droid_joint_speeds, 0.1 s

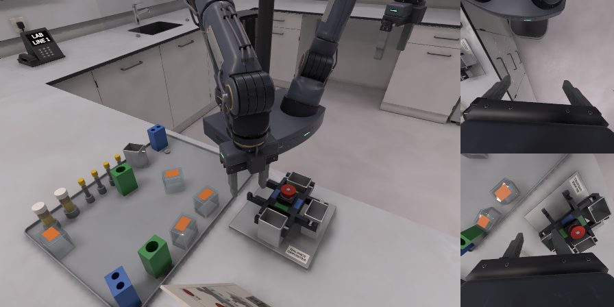R joints 2 9 -24 97 -16 66 -5, 386 -416 1045, 1 0 -100, 26 96 0, 58. L joints -45 7 -13 86 -15 98 32, 356 125 1226, 0 0 -100, 0 100 0, 110. Torso joints 530. Base. Camera 706 -691 1471, -64 46 -62, 60 80 -2

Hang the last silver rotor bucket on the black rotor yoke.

[0.06, -0.35, -0.14, 0.32, -0.11, -0.07, 0.53, 0.47, 0.00, 0.00, 0.00, 0.00, 0.00, 0.00, 0.00, 0.00, 0.000, 0.000, 0.000, 0.00]
